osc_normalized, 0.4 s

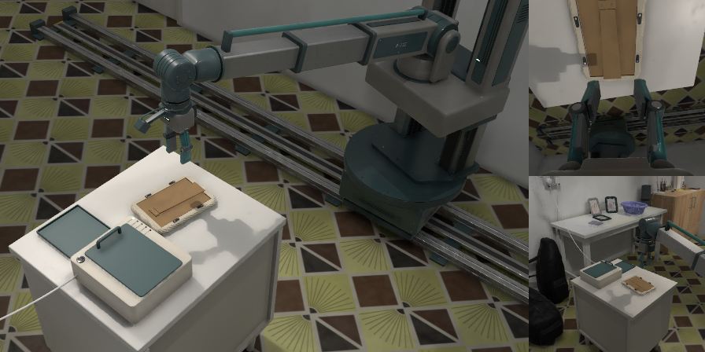R 925 78 151, 0 0 -100, 18 -98 0, 42. Base. Camera 1433 1148 1128, -43 -61 -66, -84 54 5

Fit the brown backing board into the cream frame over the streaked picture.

[-0.019, -0.006, 0.017, 0.000, 0.000, 0.000, 0.12, 0.000, 0.000, 0.000]
